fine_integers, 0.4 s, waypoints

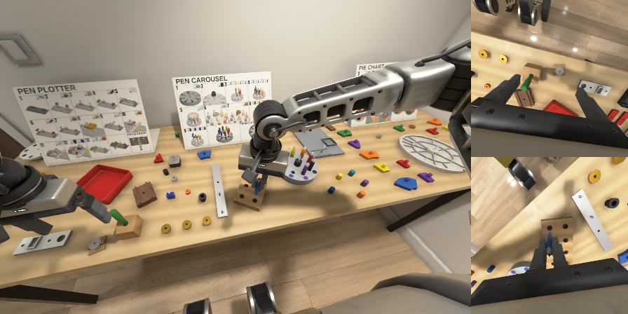R 364 -136 895, 0 0 -100, 44 90 1, 12. L 331 297 922, 0 0 -100, 0 100 0, 110. Base. Head -12 45. Camera 120 -17 1268, 69 -15 -71, -21 -98 0
36389,-13566,89499,7064,30577,92,1246,33063,29691,92212,-15,31411,-10,11000,0,0,0,-2097,7869

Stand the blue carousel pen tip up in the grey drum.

39115,-19566,92458,10667,29496,-26,45,33056,29692,92195,-15,31410,-6,11000,-19,1,-1,-2095,7867
